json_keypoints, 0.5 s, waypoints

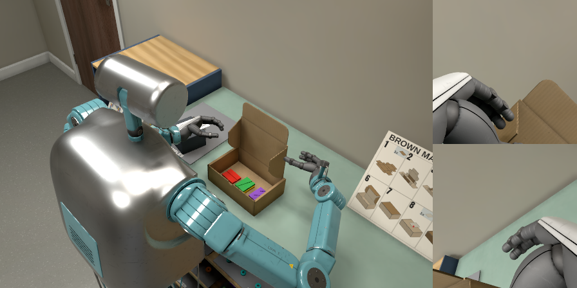R 530 -161 203, -2 100 -7, 92 -1 -40, 82, tips 15 -2 124, 21 95 125, 4 95 126. L 436 114 204, 41 -91 0, -91 -41 -7, 31, tips 15 -24 125, 21 -70 125, 4 -70 125. Base. Camera -326 -693 1146, 51 54 -67, 73 -69 0
{"right": {"points": [531.8, -280.9, 212.0, 482.5, -160.6, 223.3, 576.5, -161.8, 182.9], "thumb": [15.3, -2.3, 124.3], "index": [21.0, 95.1, 125.2], "middle": [4.2, 95.0, 125.6]}, "left": {"points": [386.6, 223.5, 204.4, 412.5, 103.6, 202.2, 458.7, 124.2, 205.8], "thumb": [15.3, -23.9, 124.5], "index": [21.3, -69.5, 125.2], "middle": [4.4, -69.5, 125.5]}, "base": [0.0, 0.0, 0.000]}

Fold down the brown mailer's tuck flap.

{"right": {"points": [553.1, -287.7, 236.4, 520.4, -167.3, 274.3, 574.8, -168.7, 187.6], "thumb": [15.2, -2.4, 124.4], "index": [21.0, 95.6, 125.2], "middle": [4.2, 95.2, 125.6]}, "left": {"points": [387.0, 223.0, 204.0, 412.9, 103.1, 202.3, 458.9, 123.7, 205.9], "thumb": [15.1, -23.8, 124.5]}, "base": [-0.1, 0.0, 0.000]}
